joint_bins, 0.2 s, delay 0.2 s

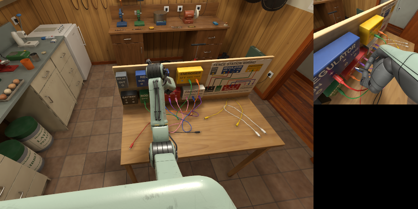R joints -89 41 88 -19 -102 75, 141 711 266, -29 34 -90, 94 25 -21, 0, tips 23 41 129, 25 67 131, 8 54 77, -13 51 69. Torso joints 729. Base. Head 83 48. Camera 39 79 847, 8 66 -74, 99 -12 0

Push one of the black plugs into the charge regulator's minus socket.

124 133 118 124 124 149 0 128 128 128 128 128 128 128 128 128 128 128 128 128 128 128 128 128 128
